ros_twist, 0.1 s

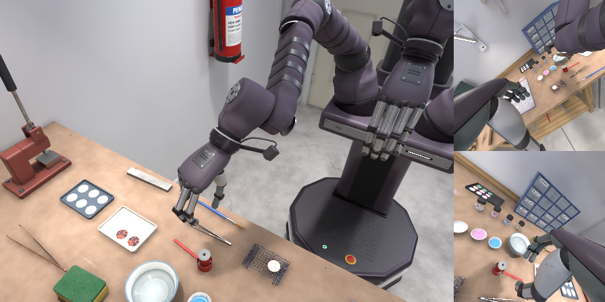R 826 -260 148, 8 -5 -100, 96 -25 9, 45, tips 15 12 140, 24 72 141, 7 72 140, -9 32 70, -23 32 63. L 564 -7 295, 0 0 -100, -100 0 0, 114, tips 15 24 137, 21 -109 141, 4 -109 141, -13 -110 136, -28 -111 118. Camera 1172 20 719, -62 -40 -67, -54 84 0

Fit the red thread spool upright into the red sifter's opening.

right_twist: {linear: {x: -0.101, y: -0.042, z: 0.054}, angular: {x: 0.00, y: 0.00, z: 0.00}}
right_gripper: {position: 0.046}
right_thumb: {thumb_x: 0.000, thumb_y: 0.000, thumb_z: 0.000}
right_index: {index_x: 0.000, index_y: 0.000, index_z: 0.000}
right_middle: {middle_x: 0.000, middle_y: 0.000, middle_z: 0.000}
right_ring: {ring_x: 0.000, ring_y: 0.000, ring_z: 0.000}
right_little: {little_x: 0.000, little_y: 0.000, little_z: 0.000}
left_twist: {linear: {x: 0.000, y: 0.000, z: 0.000}, angular: {x: 0.00, y: 0.00, z: 0.00}}
left_gripper: {position: 0.114}
left_thumb: {thumb_x: 0.000, thumb_y: 0.000, thumb_z: 0.000}
left_index: {index_x: 0.000, index_y: 0.000, index_z: 0.000}
left_middle: {middle_x: 0.000, middle_y: 0.000, middle_z: 0.000}
left_ring: {ring_x: 0.000, ring_y: 0.000, ring_z: 0.000}
left_little: {little_x: 0.000, little_y: 0.000, little_z: 0.000}
